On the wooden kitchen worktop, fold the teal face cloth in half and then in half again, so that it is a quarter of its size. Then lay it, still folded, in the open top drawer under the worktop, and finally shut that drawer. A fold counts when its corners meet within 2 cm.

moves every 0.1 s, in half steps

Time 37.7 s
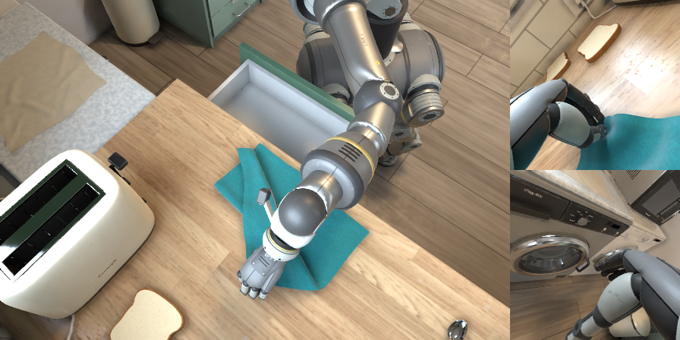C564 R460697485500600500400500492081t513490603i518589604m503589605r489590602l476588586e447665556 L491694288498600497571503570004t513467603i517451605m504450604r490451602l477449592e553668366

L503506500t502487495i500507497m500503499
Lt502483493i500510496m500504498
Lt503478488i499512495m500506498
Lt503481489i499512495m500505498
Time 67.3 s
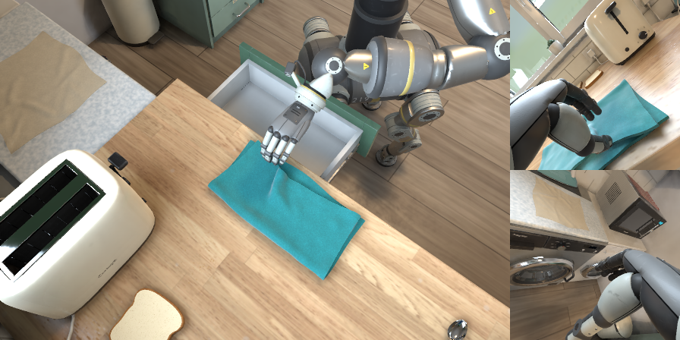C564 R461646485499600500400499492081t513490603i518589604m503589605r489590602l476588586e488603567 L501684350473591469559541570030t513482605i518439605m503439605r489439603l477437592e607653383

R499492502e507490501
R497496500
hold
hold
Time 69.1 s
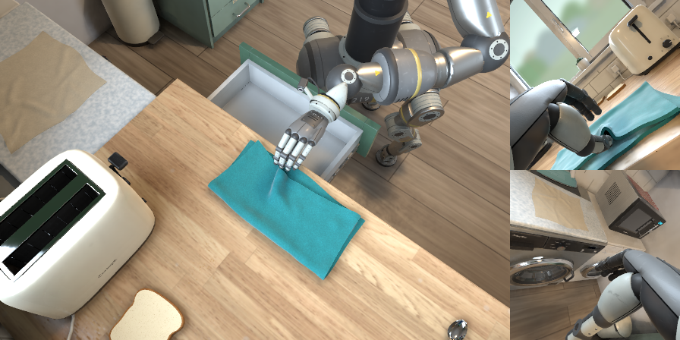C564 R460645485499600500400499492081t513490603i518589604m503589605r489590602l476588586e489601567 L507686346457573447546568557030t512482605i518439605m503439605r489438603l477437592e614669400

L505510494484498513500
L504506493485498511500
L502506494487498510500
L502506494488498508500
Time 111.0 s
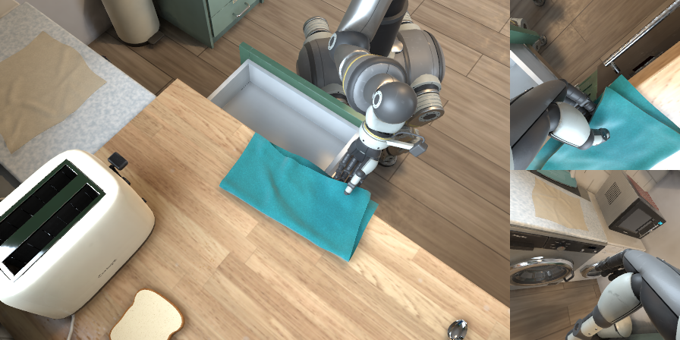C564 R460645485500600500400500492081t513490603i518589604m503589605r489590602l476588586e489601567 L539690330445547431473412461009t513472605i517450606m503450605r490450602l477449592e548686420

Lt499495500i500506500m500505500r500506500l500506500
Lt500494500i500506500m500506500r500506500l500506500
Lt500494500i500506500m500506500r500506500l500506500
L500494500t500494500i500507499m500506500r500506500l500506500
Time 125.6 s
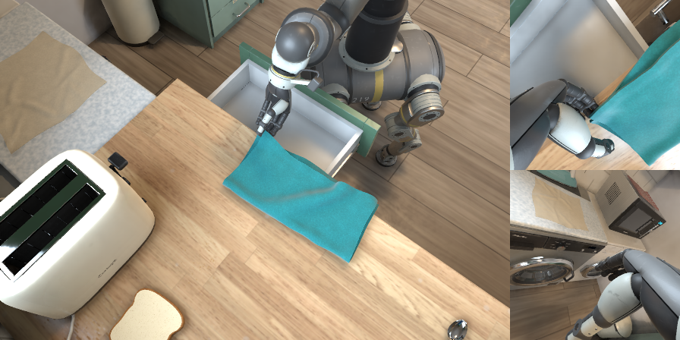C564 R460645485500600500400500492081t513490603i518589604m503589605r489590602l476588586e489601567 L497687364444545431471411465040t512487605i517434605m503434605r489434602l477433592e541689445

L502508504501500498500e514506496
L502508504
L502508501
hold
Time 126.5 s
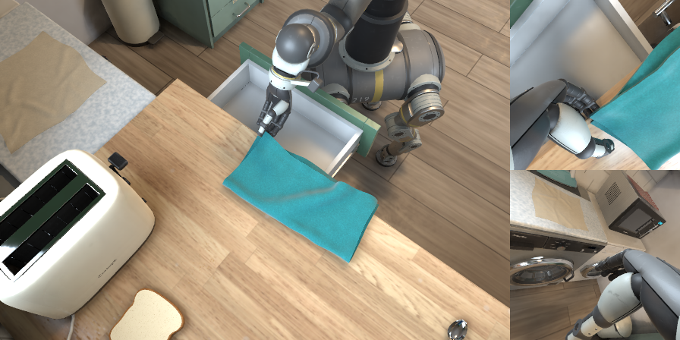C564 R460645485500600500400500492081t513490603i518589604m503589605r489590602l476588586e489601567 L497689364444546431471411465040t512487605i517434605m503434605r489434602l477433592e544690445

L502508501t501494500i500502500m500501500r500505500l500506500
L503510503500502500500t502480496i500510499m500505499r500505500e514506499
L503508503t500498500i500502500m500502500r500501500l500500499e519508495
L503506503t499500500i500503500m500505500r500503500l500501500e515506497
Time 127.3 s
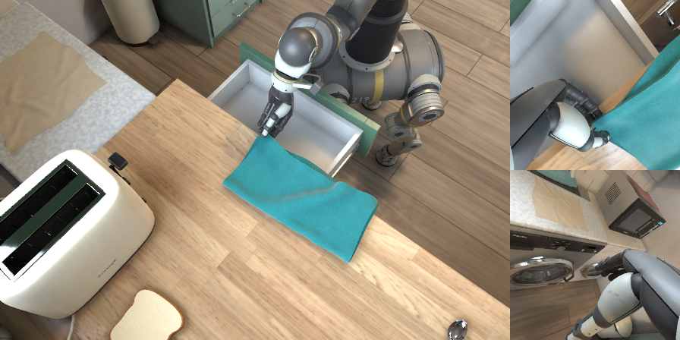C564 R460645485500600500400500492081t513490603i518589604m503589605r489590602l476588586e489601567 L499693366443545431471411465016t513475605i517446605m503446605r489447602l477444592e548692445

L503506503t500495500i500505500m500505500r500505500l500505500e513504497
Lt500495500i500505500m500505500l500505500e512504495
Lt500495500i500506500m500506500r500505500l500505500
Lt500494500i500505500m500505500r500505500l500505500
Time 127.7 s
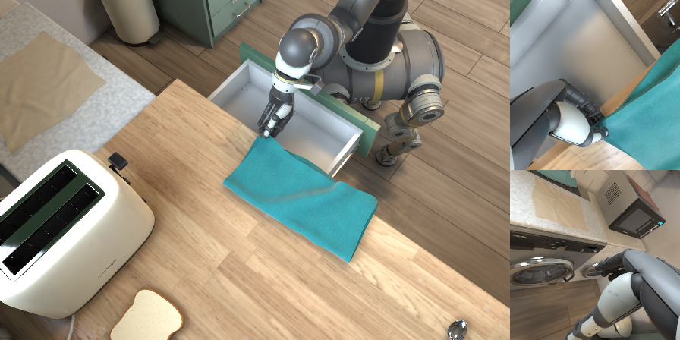C564 R460645485500600500400500492081t513490603i518589604m503589605r489590602l476588586e489601567 L499693366443546431471411465004t513469605i517453606m503453606r489453602l477450592e549692445

Lt500495500i500506500m500506500r500505500l500505500
L500496500t500494499i500506499m500506499r500505500l500505500
L500494500t500493499i500507498m500506499r500505500l500505500
L497490500t500492499i500507498m500506499r500505500l500505500
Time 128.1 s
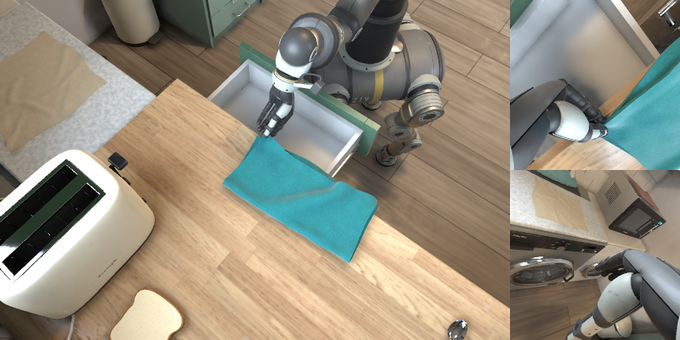C564 R460645485500600500400499492081t513490603i518589604m503589605r489590602l476588586e489601567 L499692366443546431471411465000t513468606i518456606m503458606r489459602l477456592e549692445

L496488499t502478491i499512495m500505497l500505500e481494505
L491488498t505462479i498522490m501510494
L491490498t508453466i497528484m502513491
L490490497t508456468
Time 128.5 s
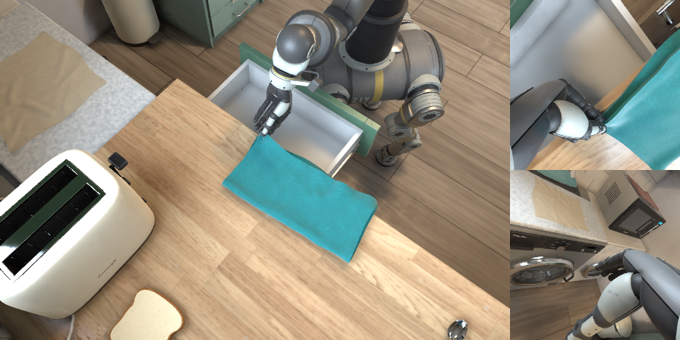C564 R460645485500600500400500492081t513490603i518589604m503589605r489590602l476588586e489601567 L497690365443545431471411465000t513464605i518456606m503460605r489461602l477460592e546691445

L490492497
L488496498
L488498498e482492506
L487500497
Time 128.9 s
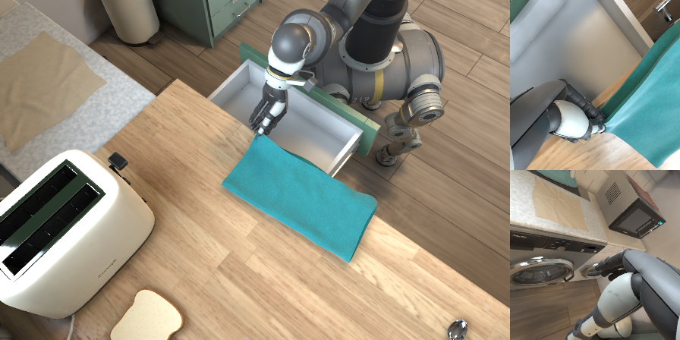C564 R460645485499600500400499492081t513490603i518589604m503589605r489590602l476588586e489601567 L495689365443546431471411465000t512463605i518455606m503460605r489461602l477460592e543690445

L488502498
L491502498
L493504496t508458469
L494504498
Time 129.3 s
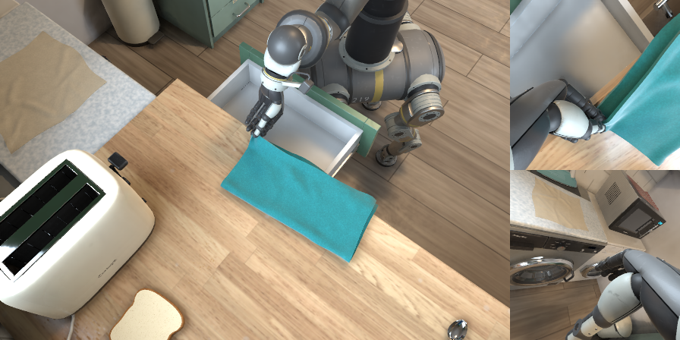C564 R460645485500600500400499492081t513490603i518589604m503589605r489590602l476588586e489601567 L493690364443546431471411465000t512463604i518455606m503460605r489461602l477460592e541689445

L497504500
hold
L500502500
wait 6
L502502501502498501500e508504499
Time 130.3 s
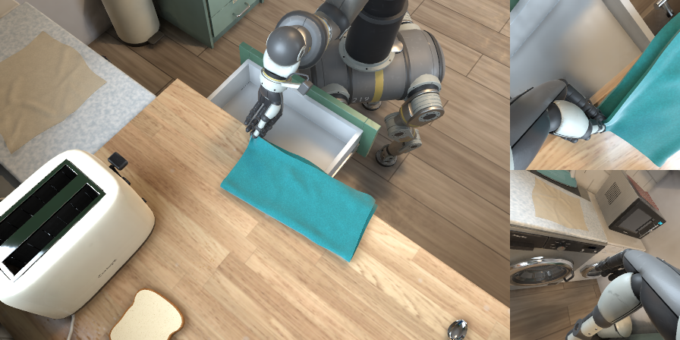C564 R460645485500600500400499492081t513490603i518589604m503589605r489590602l476588586e489601567 L493690364443545431471411465000t512463604i518455606m503460605r489461602l477460592e541689445

L505506504m502511493e515506497
L505506504t505467480i497522489m501507496r500498500l500498500e514506499
Lt502485493i498512495m501502498r500497500l499496500e506504502
L498496499t501503499i499499499m500495500r500492500l499490501
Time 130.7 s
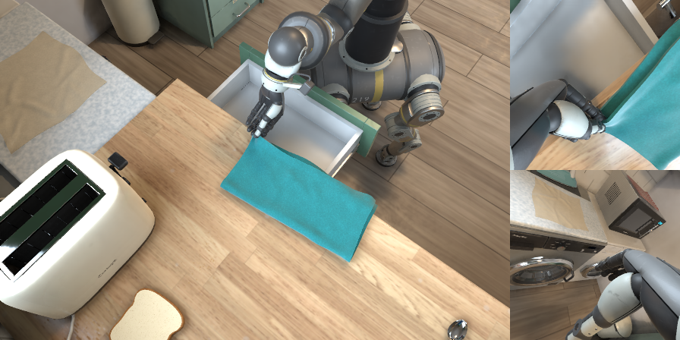C564 R460645485500600500400499492081t513490603i518589604m503589605r489590602l476588586e489601567 L493691365444546431472411464000t512463604i518455606m502459605r489460602l477459592e543690444

L497492497t501501500i499503499m501498501r500497500l500497500e485494506
L497490497t501505501i500500499m501495501r500495500l500496500
L497490497t501504500i500501498r500498500l501499499
L498490496t501507500i500497498m502493500r500495500l500495500
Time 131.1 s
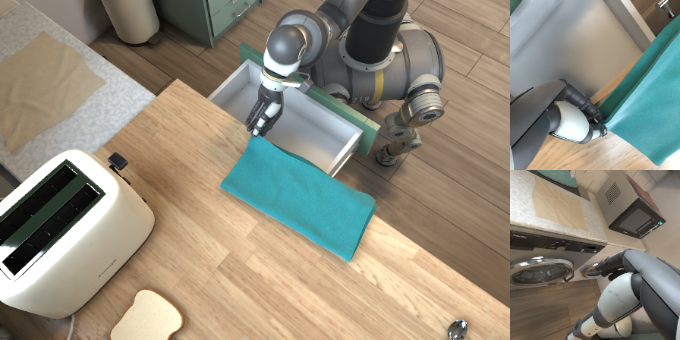C564 R460645485500600500400499492081t513490603i518589604m503589605r489590602l476588586e489601567 L493689364444546431472411464001t512468605i518454606m503454606r489454602l477453592e541688444

L497488495t501502500i500500499m500499500r500499500l500499500
L497488495t500503500i500496500m500498500r500497500l500497500e488494498
L497490497t500504500i500494501m499496500r500494500l500494500e486494504
L504496508t500507500i500491501m500492500r500491500l501493500e499500507
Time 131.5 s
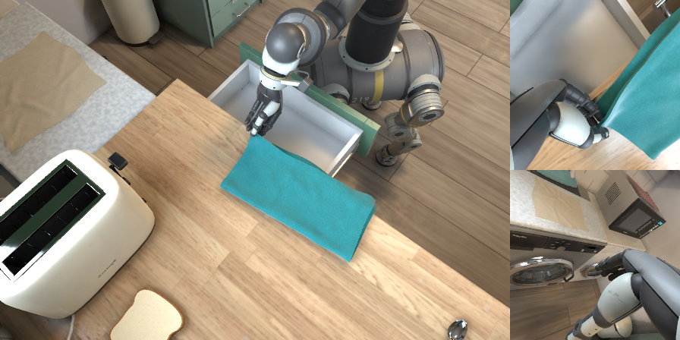C564 R460645485499600500400499492081t513490603i518589604m503589605r489590602l476588586e489601567 L492687363444546431472411464009t513472605i518450605m504450606r489450602l477449592e539687444

L511498517t500510500i500490501m500490500r500491500l500492500e516510509
L516500524t500511500i500489500m500489500r500490500l500490500e530516504
L519500524t500510500i500490500m500490500r500490500l499489500e532516506
L523502516i500494500e526512506
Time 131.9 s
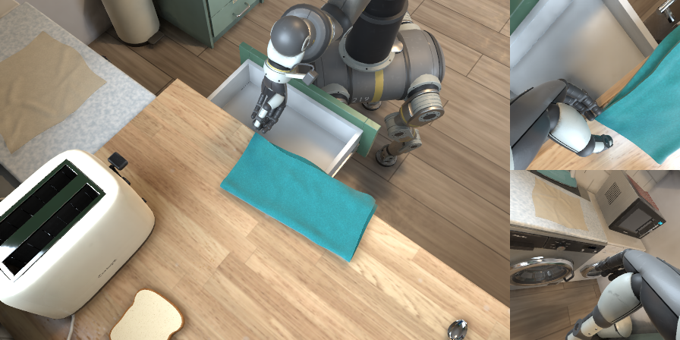C564 R460645485500600500400500492081t513490603i518589604m503589605r489590602l476588586e489601567 L495687368444546431471411465033t513484605i518437605m503437606r489438602l477437592e543690445

L528502510t500498500i500502500m500502500r500501500l500501500e525512505
L534502503t500499500i500501500m500501500r501500500l500500499e524512502
L537502497t500501500i500499500m500500499r500499500l500499500e524510499
L540502492t500504500i500496500m500496500r500496500l500496500
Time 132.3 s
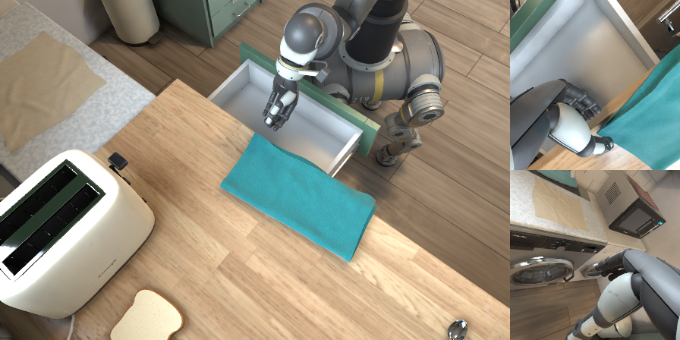C564 R460645485500600500400500492081t513490603i518589604m503589605r489590602l476588586e489601567 L502687369444545431472411464035t513485605i518437606m504437605r490436602l477434592e549692446

L542502491m500497500l500497500
L526502493
hold
hold
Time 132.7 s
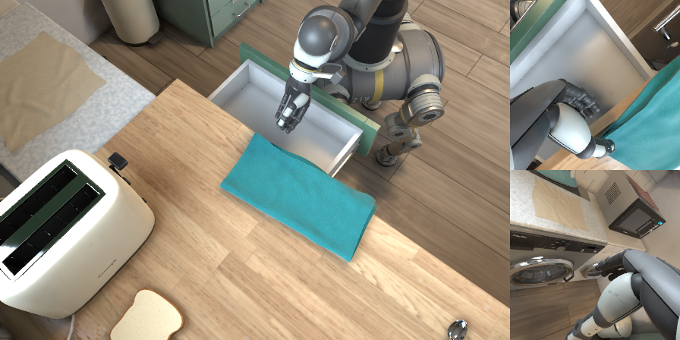C564 R460645485500600500400500492081t513490603i518589604m503589605r489590602l476588586e489601567 L508687367444546431471411464041t513488605i518434606m503434605r489433602l477431592e551693445

L500500500
L504500498t500501500i500499500m500499500r500499500l500499500
L521502494497500500500
L540504489494500500500
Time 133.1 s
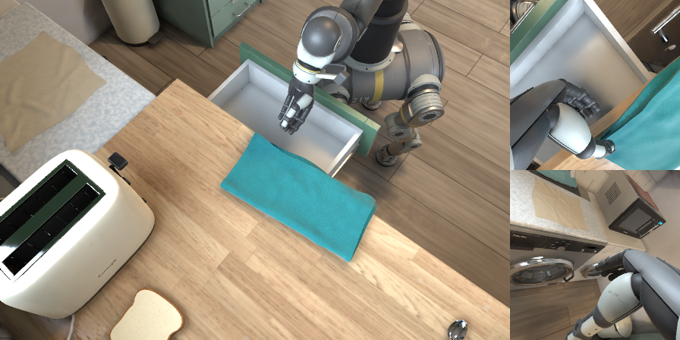C564 R460645485500600500400500492081t513490603i518589604m503589605r489590602l476588586e489601567 L511688367444545431472411466042t513488605i518433606m503433605r489432602l477431592e552693445

L547506485493498502500t500501500i500499500m500499500r500499500l500499500
L547506482495498503500t500501500m500499500r500499500e534510500
L545506478495498503500t500502500i500498500m500498500r500498500l500498500e532508496
L546506473493498502500i500499500r500499500l500499500e531506494
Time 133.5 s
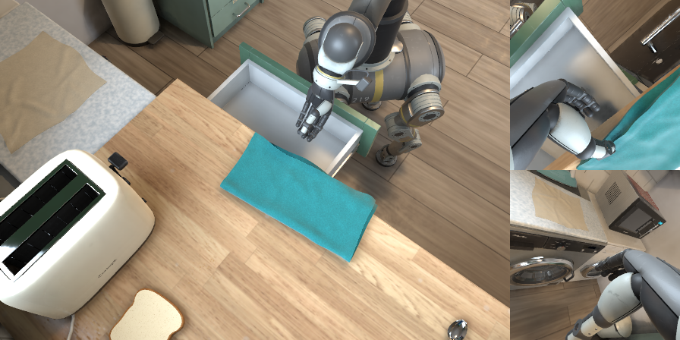C564 R460645485500600500400500492081t513490603i518589604m503589605r489590602l476588586e489601567 L521689362444540428474409469045t513490605i518432606m503432605r489431602l477429592e559695446

L546508470492496504500t500502500i500498500m500498500r500498500l500498500e529506496
L546508470493496505500l500499500
L546508470495498503500t500502500i500498500m500498500r500498500l500499500
L543506471493498502500l500499500
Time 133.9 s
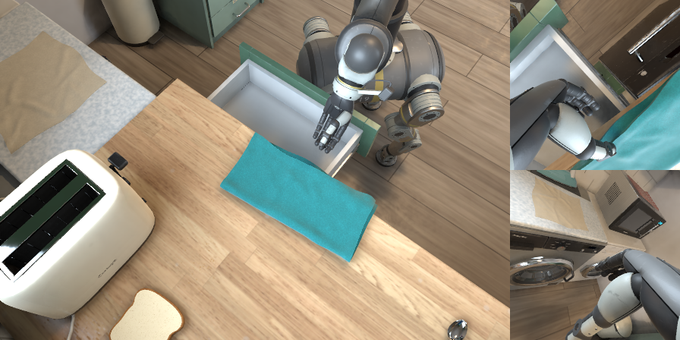C564 R460645485500600500400500492081t513490603i518589604m503589605r489590602l476588586e489601567 L530690356444535425477406473049t513491605i518430606m503430605r489429602l477427592e565696445

L543506471493496502500t500502500i500498500m500498500r500498500
L540506471493498502500t500502500l500498500
L537508471495498503500l500499500
L536510470495498503500t500502500i500499500m500499500r500499500l500499500e526500491
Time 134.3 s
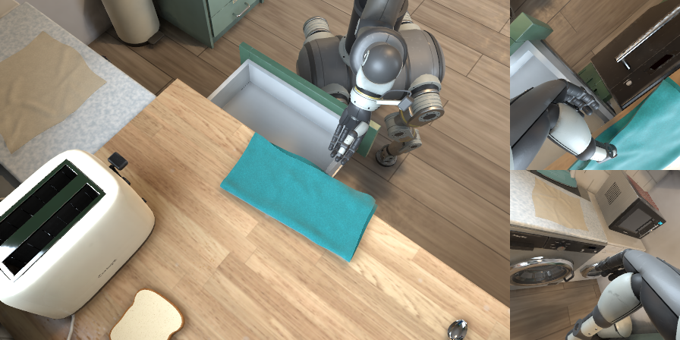C564 R460645485500600500400499492081t513490603i518589604m503589605r489590602l476588586e489601567 L539692349445531422480405477052t512493605i518428606m503428605r489428602l477426592e569697443

L534510471496498502500m500499500
L532510472496498502500i500499500m500499500r500499500
L529510472496500502500m500499500r500499500
L527510473496500502500t500501500i500499500m500499500r500499500
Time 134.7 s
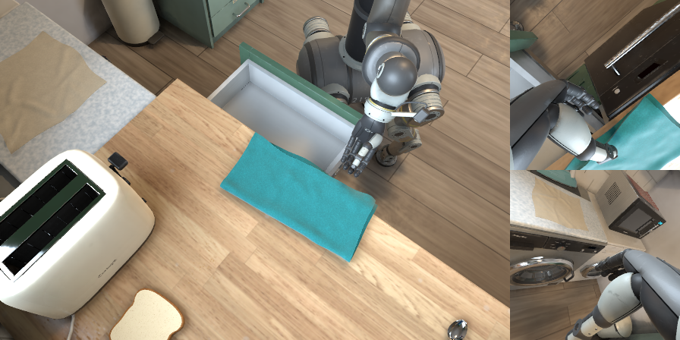C564 R460645485500600500400500492081t513490603i518589604m503589605r489590602l476588586e489601567 L545694343445527421481404480054t512494605i518427606m503427605r489427602l477425592e574697441

L526510475497500500500
L525510474497498500500i500499500m500499500r500499500l500499500
L522508477497498500500
L520508480496500502500m500499500l500499500
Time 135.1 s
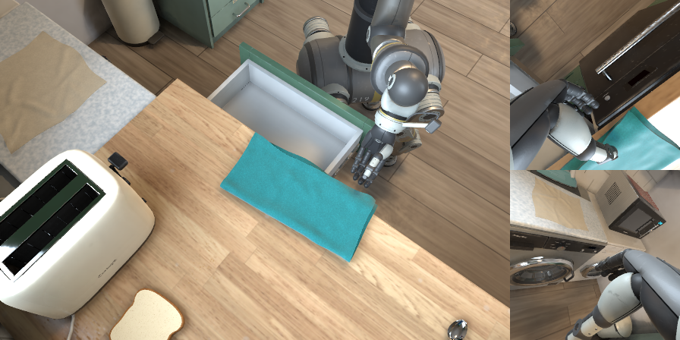C564 R460645485500600500400500492081t513490603i518589604m503589605r489590602l476588586e489601567 L550695338445525420482403482056t512495605i518427606m503426605r489426602l477424591e576696438

L517508483
L516508484497500500500
L509504489
hold
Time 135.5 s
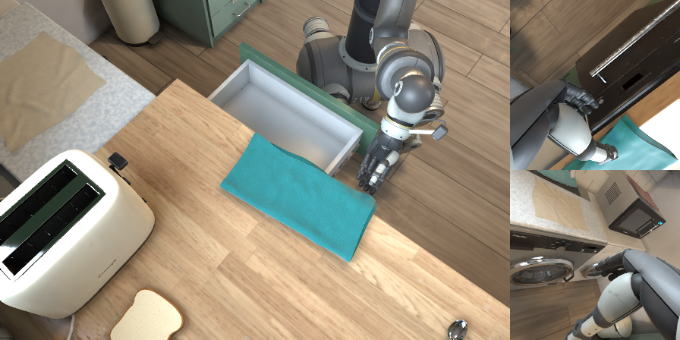C564 R460645485500600500400499492081t513490603i518589604m503589605r489590602l476588586e489601567 L553697335445524420482403484056t512495605i518426606m503426605r489426602l477424591e577696437

hold
hold
L497500495499498502500e504500495
L493500489497498503500m500501500l500501500
L492498485497498503500t500497500i500502500
